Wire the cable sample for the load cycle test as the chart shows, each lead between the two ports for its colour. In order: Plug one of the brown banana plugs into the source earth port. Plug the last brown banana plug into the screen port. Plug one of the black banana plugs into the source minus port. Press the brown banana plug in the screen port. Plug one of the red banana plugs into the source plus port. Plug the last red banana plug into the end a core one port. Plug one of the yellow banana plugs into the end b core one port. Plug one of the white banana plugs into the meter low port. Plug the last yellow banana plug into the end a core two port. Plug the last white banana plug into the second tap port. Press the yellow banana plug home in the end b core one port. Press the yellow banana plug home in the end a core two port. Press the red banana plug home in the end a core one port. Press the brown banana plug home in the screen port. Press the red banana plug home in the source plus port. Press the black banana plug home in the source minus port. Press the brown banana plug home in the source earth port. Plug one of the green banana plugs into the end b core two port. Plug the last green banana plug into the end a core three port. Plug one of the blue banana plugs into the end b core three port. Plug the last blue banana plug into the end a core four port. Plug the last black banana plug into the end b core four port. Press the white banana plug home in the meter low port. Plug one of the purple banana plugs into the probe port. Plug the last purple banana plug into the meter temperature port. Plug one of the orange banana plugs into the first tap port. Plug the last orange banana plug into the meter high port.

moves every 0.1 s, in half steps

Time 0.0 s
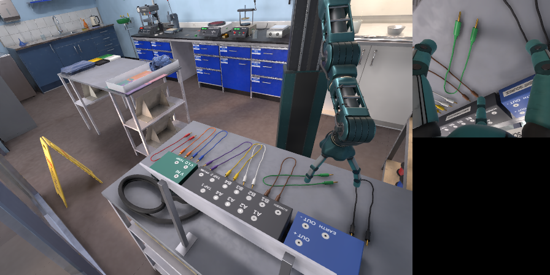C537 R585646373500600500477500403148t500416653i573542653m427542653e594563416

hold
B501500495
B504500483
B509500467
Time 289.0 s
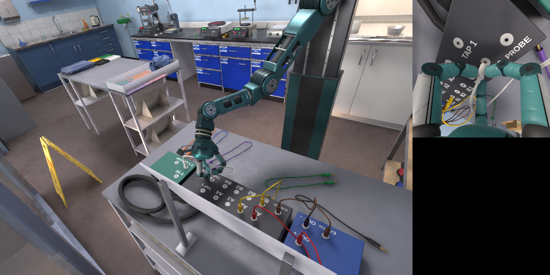C537 R483650386511597477555513582012t500486637i513507637m487507637e543589445

Rt500499500i495497500
Ri495497500
Rt500502499i497498498m504498498
Rt500509495i490494491m512493492
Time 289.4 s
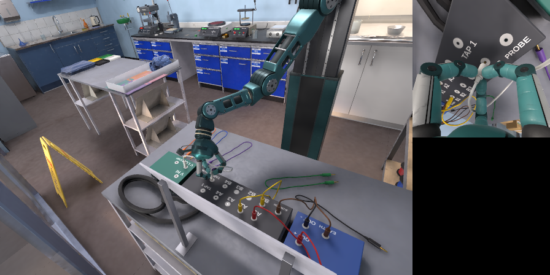C537 R482650386511597477555513582010t500485637i509505637m487508637e543589445

Rt500513491i486492486m516491487
Rt500512492i486492487m516491488
Rt500512492i485491487m517490487
Rt500514490i484491485m518489484
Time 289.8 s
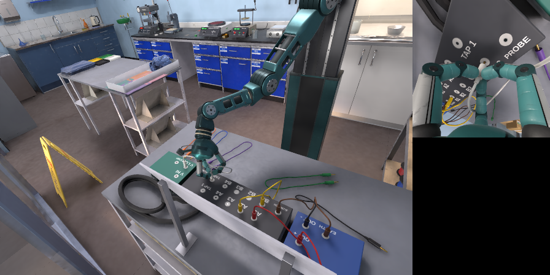C537 R483650386511597477555513582007t500487636i508505635m488507637e543589445

Rt500515489i482490484m520489483
R500504500t500516488i481489482m521488481
R502506500
R502510502
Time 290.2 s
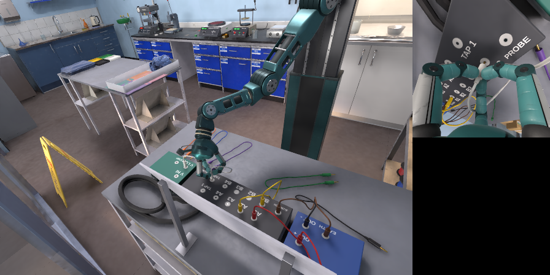C537 R483650386511597477555513582007t500487636i508505635m488507637e543589445

R502514502
R502516500
R500516500
R502514500
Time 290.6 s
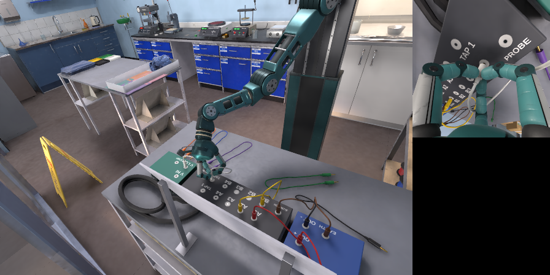C537 R482652386511597477555513582007t500487636i508505635m488507637e543589445

R502516500
R502518498
R502520498
hold
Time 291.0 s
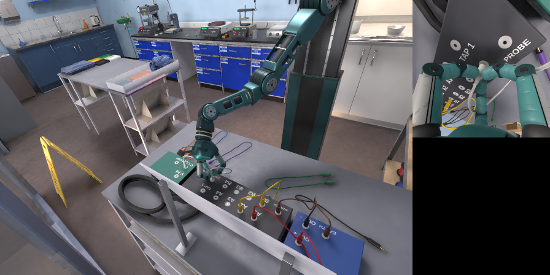C537 R482652386511597476555514582007t500487636i508504635m488507636e542588445

hold
R504516500496500500500
R506516502490500503500
hold
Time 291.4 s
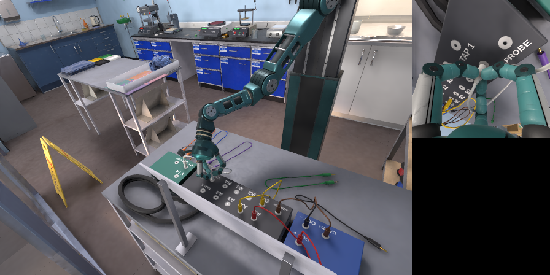C537 R482652386510596473555518581007t500487636i508504635m488507636e544590447

R504518500
hold
R504518500
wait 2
R504520500
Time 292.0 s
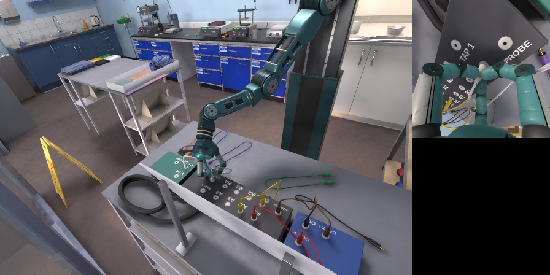C537 R482653386509595471555519581007t500487636i508504634m488507636e544591447

R504522500
hold
hold
hold
R504510500
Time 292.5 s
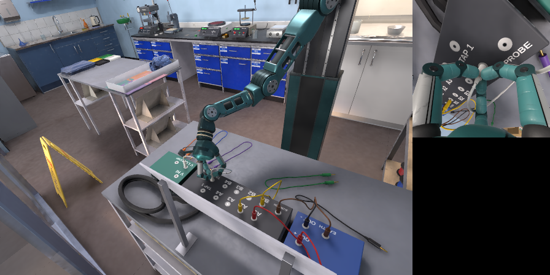C537 R482654386509595471555519581007t500487636i508504634m488507636e544591447

R502506498
R502500498
R502496498
hold
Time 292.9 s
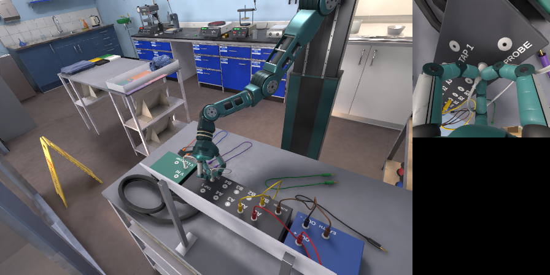C537 R482653386510596472555518581007t500487637i507504635m488507637e544591447

R502496498
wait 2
R502494498
R502492498
hold
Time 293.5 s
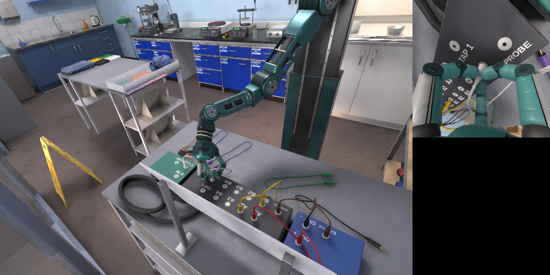C537 R482653386510596473555518582007t500487637i507504635m488507637e544591447

hold
R502492498
R502490498
hold
hold
R502488498
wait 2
Rt500517487m522487480
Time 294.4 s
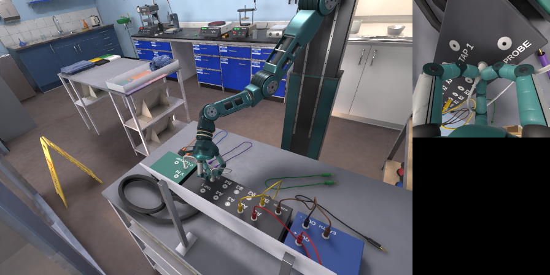C537 R482653386510596473555518582006t500487637i507504635m488507637e545591447

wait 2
R502488496
Rt500518486i481489483m522487479
R502488496
hold
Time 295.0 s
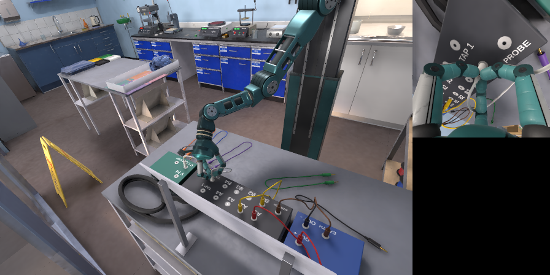C537 R482653387510596473555518582006t500487638i506504635m488507639e545591447

Rm523487478
hold
hold
R502488496
R502486496
hold
hold
R502484496
R502482496t500519485i481489482m523487477
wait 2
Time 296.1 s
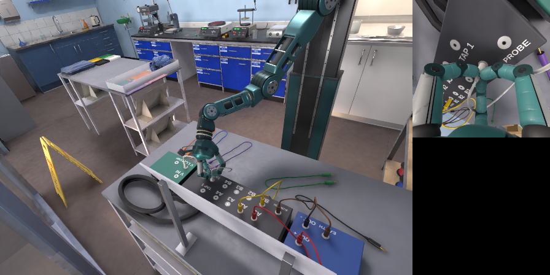C537 R482652387510596473555517582006t500487639i506504636m488507639e545591447

R502482496
R502480496t500519484i480489481m524486477
hold
hold
hold
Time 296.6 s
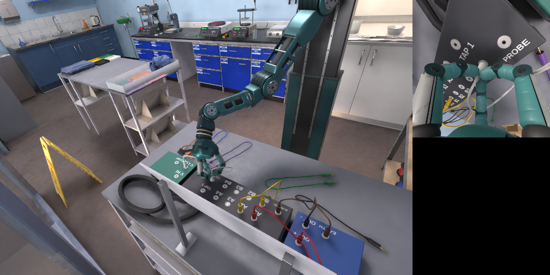C537 R482652387510596473555517582005t500487639i506503636m489507640e545591447

hold
R502482496t500520483m524486475
R502480496
hold
hold
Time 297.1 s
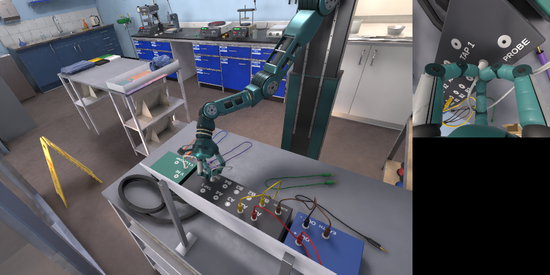C537 R482651387510596473555517582005t500487640i505503636m489507640e545591447

hold
hold
R500484496
R500482496
hold
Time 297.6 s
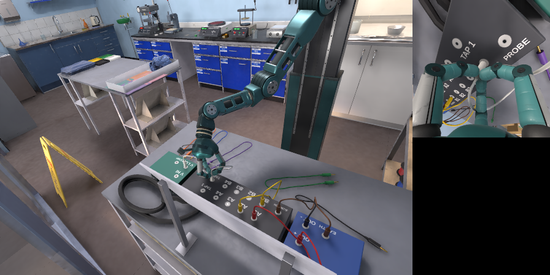C537 R482651387510596473555517582004t500487640i505503636m489506640e545591447

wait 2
R502490498
R502494498
R502500498
R502506498
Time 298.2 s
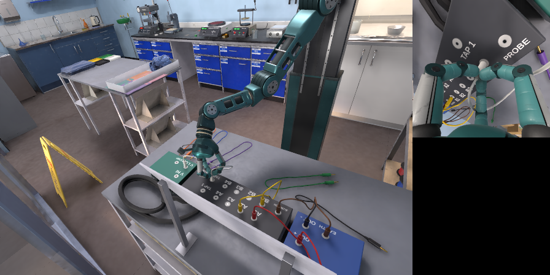C537 R482651386510596472555518581004t500487640i505503635m489507640e545591447

R502510498
R502514498
hold
hold
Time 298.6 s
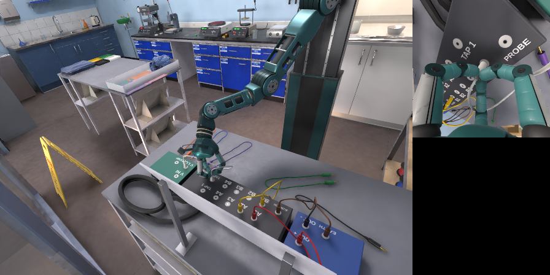C537 R482651386509595471555519581005t500487640i505503635m489507640e544591447

R502516498
R502518498
hold
hold
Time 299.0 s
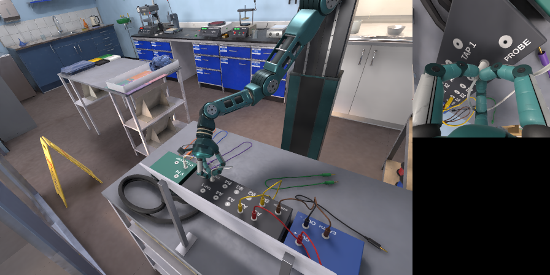C537 R482651386509595471555520581005t500487640i505503635m488507640e544591447

R502522500
R502524500
hold
R504522498
hold
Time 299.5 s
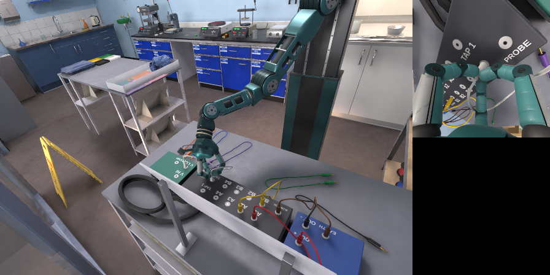C537 R482652386509595471555520581005t500487639i505503634m488507639e544591447

hold
R504524498
R504526500
R504526500
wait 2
R504520500
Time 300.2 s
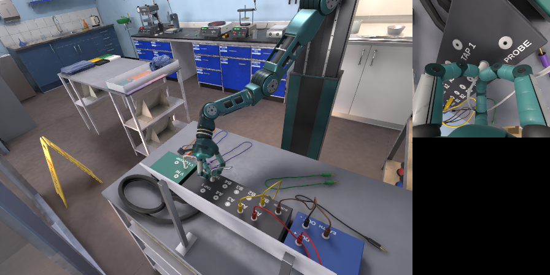C537 R482652386509595470555520581005t500487639i505503634m488507639e544590447

R504512500
R504506498
R504502498
R504500498
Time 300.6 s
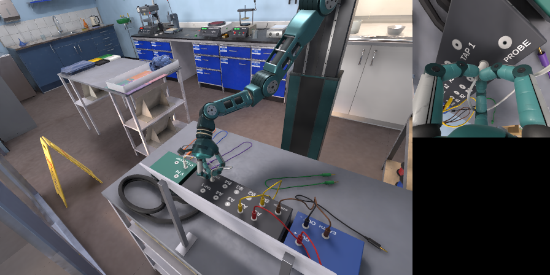C537 R482652386509595471555519581004t500487640i505503634m489507640e545591447

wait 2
Rt500518484i483490485m522487478
Rt500509491i494496493m512493487
Rt500497497i507504500m499500495
Rt500493499i512507502m494503497
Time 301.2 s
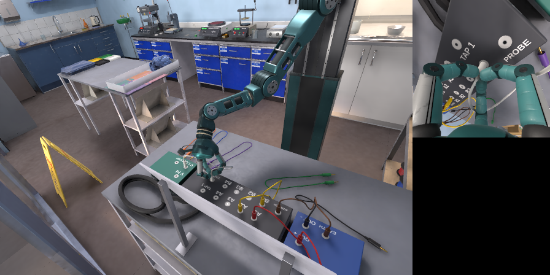C537 R483652386510595472555518581007t500486637i508504633m489507636e545591447

Rt500492499i513508503m493504498
R500500502t500495499i508505502
Ri503502501m498501501
hold
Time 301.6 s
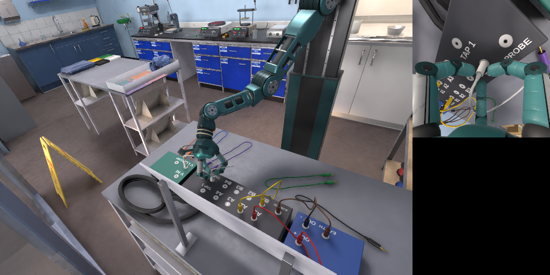C537 R483652386510596472555518581024t500480636i518510636m483510636e545591447

R500502498504500500500i499500500
R500506494514500499500t500501500
R501508492516500499500
R501510492
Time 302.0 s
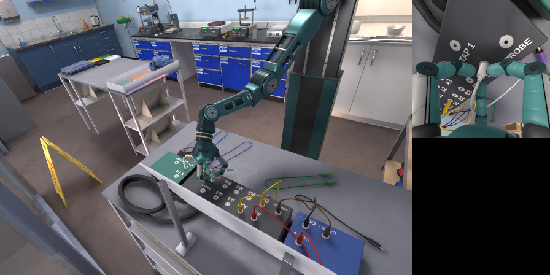C537 R483653386510597479555512583023t500480636i517510636m483510637e543589444

hold
hold
R500500500
hold
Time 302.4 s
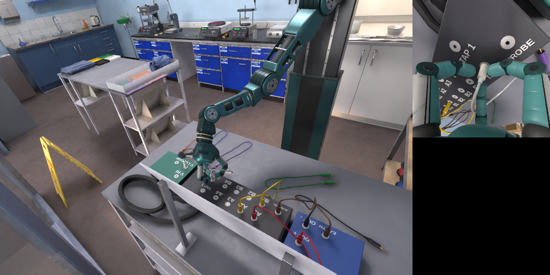C537 R483654385510597480555511583023t500481636i517510636m483510637e543588444

hold
hold
hold
R500500502t500504500i496498500m505497499
hold
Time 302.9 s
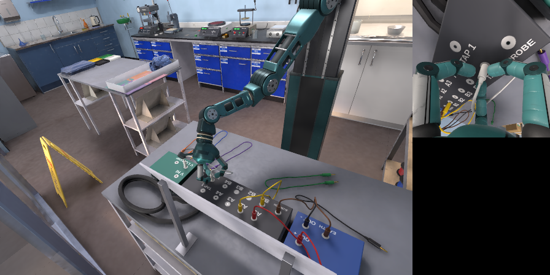C537 R483654385510597480555511583021t500482636i516509636m484509637e543588444

R498500502t500504500i496498500m505497500
Rt500504500i496498500m504498500
Ri496498500m501499500
Rt500504501i496498500m499500500
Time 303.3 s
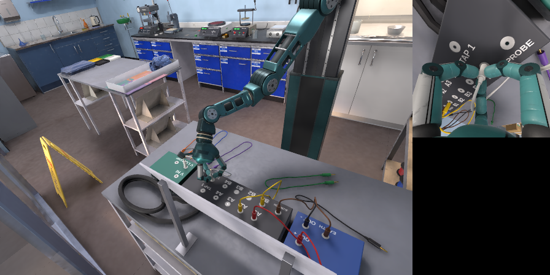C537 R483654385510597480555511583011t500487636i512507637m488507637e543588444

Rt500501499i497498498m504498498
Rt500503497i494496495m508495495
Rt500505496i492495494m510494494
hold
hold
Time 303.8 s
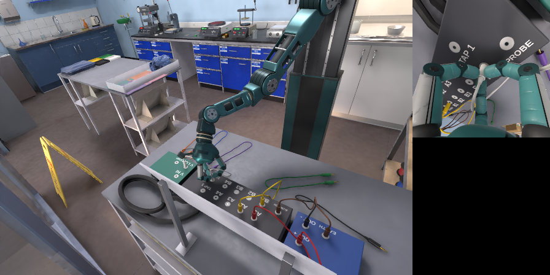C537 R482654385510597480555511583009t500488636i512507637m489506636e543588444

hold
R502498500
hold
R500498498
hold
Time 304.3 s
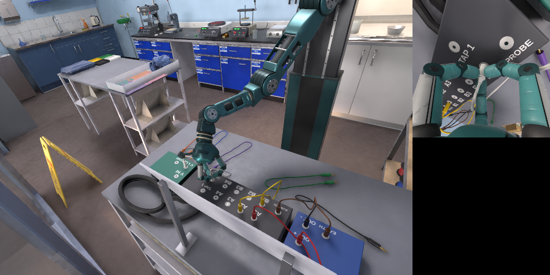C537 R483654385510598480555511583009t500488636i512507637m489506637e543588444

hold
R500496498i491495494m509495494
Rt500506496i490494493m510494493
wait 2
R500494500
R500492500
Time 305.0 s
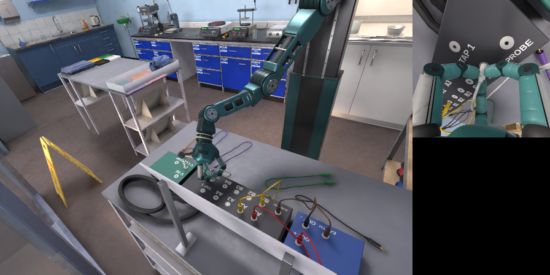C537 R483653385510598480555511583009t500488636i512507637m489506637e543588444

hold
Rt500505496m509495493
Rt500505497i491495494m509495494
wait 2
R500498500t500502497i494496495m505497495
R500502500t500498498i499499497m500500497
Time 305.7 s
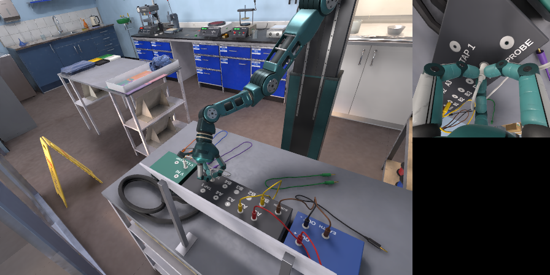C537 R482653385510597480555511583009t500488637i512507638m489506637e543588444

R500506500t500495500i503502499m496502499
R500508500t500495500m496502499
R502512500i503502500m496502500
R502512500t500499500
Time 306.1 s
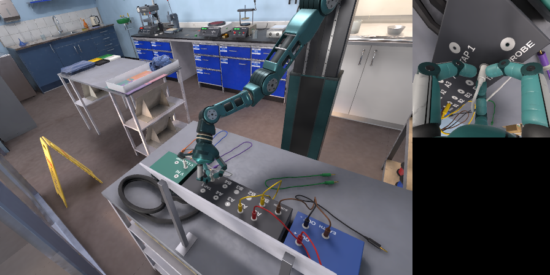C537 R482655385510597480555512583018t500482636i515508636m485508636e543588444

Rm499500500
hold
hold
Rt500505500i496498500m504498500
hold
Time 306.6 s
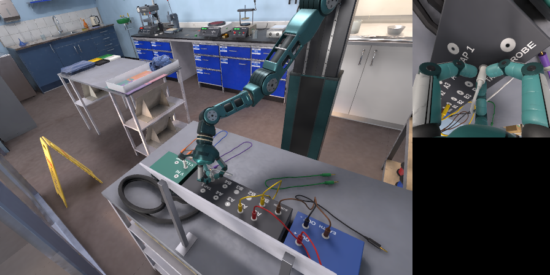C537 R483655385510597480555511583017t500484636i515509636m485509636e542587444

Rt500505500i496498500m504498500
Rt500504500i496497500m504498500
Rt500499500i499500500m501500500
Rt500505497i492495495m508496495
R500502500t500511492i485491488m515492488
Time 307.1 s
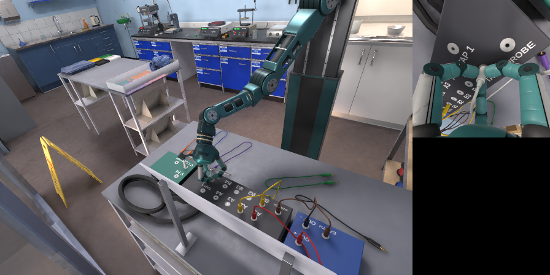C537 R483655385510597480555511583010t500488636i512507637m488507637e542588444

Rt500514490i481489483m519489484
Rt500513490
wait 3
R500498500
R500496500
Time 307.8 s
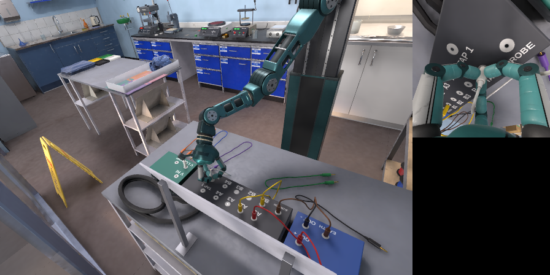C537 R482655385510598480555511583008t500490636i512507637m489506636e542587444

hold
hold
R500492498
R502490498
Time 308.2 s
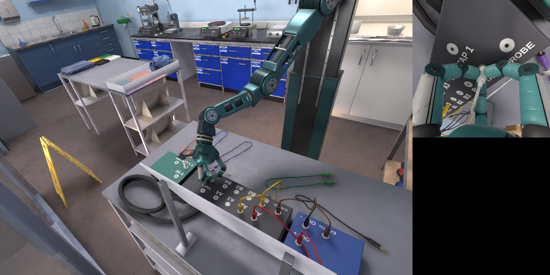C537 R482655385510598480555511583008t500490636i512507637m489506636e543588444

hold
hold
R500488500
Rt500513490i480488483
R500488500
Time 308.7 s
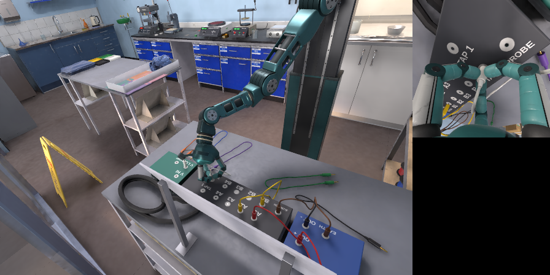C537 R483655385510598480555511583008t500490636i512507637m490506637e543588444

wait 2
Ri479488482m518489484
hold
R500488498
R500486498
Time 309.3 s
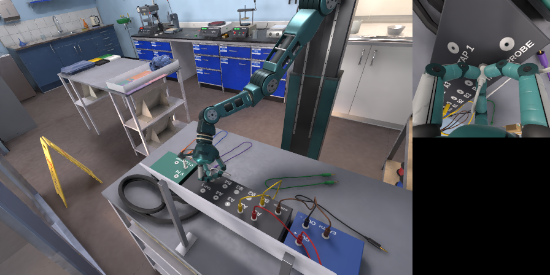C537 R483654385510598481555511583007t500490636i512507638m490506637e543588444

hold
hold
hold
hold
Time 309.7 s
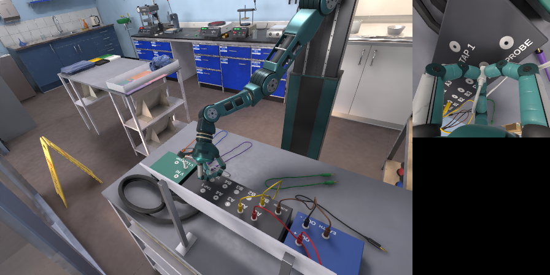C537 R482653385510598480555511583007t500490636i512507638m490506637e543588444

hold
R502498498
R502496498
hold
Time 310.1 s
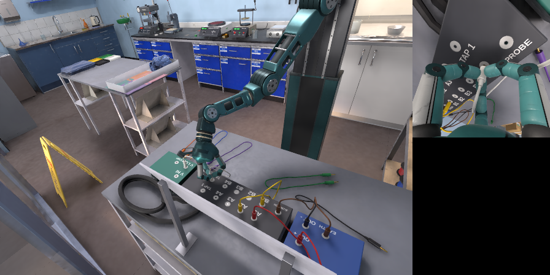C537 R482653385510598480555511583007t500490636i512507638m490506637e543588444

hold
hold
R502496498
R502494498
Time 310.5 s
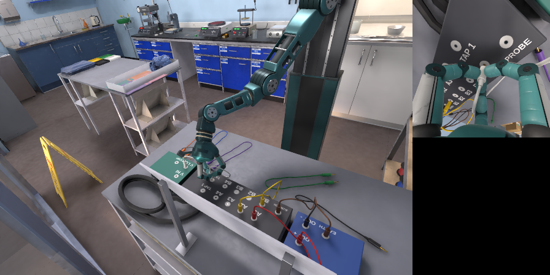C537 R482652385510598480555511583007t500490636i512507638m490506637e543588444

hold
hold
hold
R502498496
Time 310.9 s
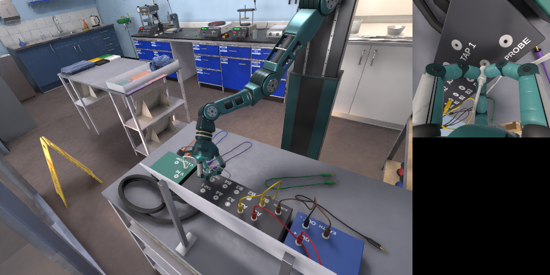C537 R482651386510598480555511583007t500490636i512507638m490506637e543588444

R502492496502500500500
R502488496508500503500
R502494500514500505500
R502496502510500505500
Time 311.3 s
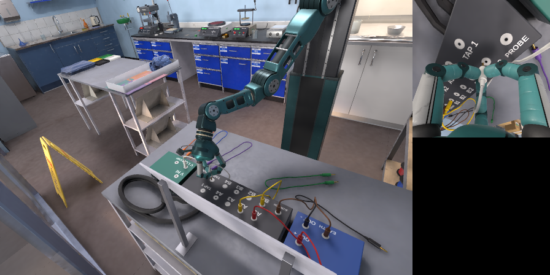C537 R482649385508599485555509583007t500490636i512507638m490506637e544588443

R502500502
R502502502502500500500
hold
hold
